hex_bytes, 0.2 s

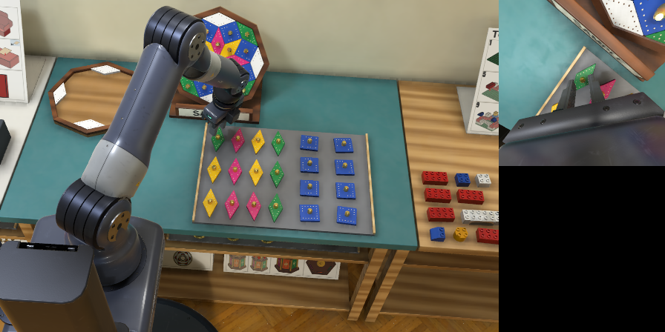R -42 1236 1091, -16 98 13, 64 0 77, 26. Base. Camera 1296, 3 79 61, 100 -4 0

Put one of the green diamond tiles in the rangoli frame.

7B17EE8D6800800800C2E800800800
